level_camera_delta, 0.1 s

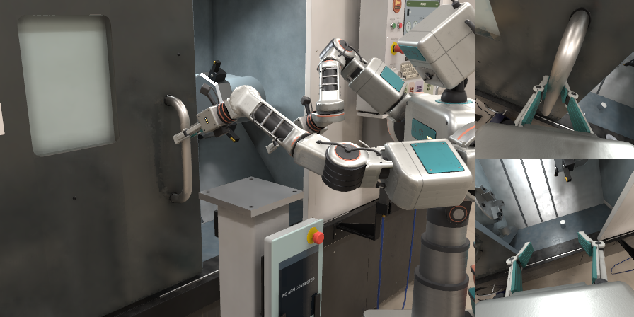R 149 400 1675, -47 56 68, 81 -2 58, 107. L -171 324 1499, -73 47 50, 56 -1 83, 28. Camera 885, 0 25 97, 100 2 0

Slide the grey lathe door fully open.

R485536532505517500500 L441501444499489501490
